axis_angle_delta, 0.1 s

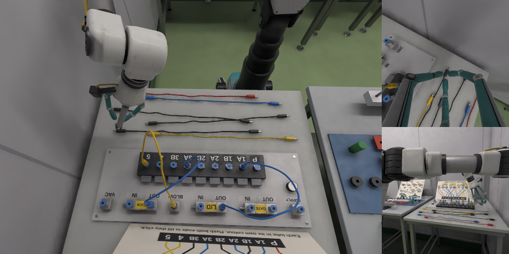R 467 -598 103, 4 -46 -89, -99 6 -8, 15, tips 0 -14 199, 12 7 199, -12 7 199. Base. Camera 762 -381 654, -43 0 -90, 3 100 -1

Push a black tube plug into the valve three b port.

position: -0.3 0.6 -0.9; rotation: -0.51 0.64 0.58 11.0; gripper: 1.5; thumb: 0.0 0.0 0.0; index: 0.0 0.0 0.0; middle: 0.0 0.0 0.0
base: 0.0 0.0 0.0
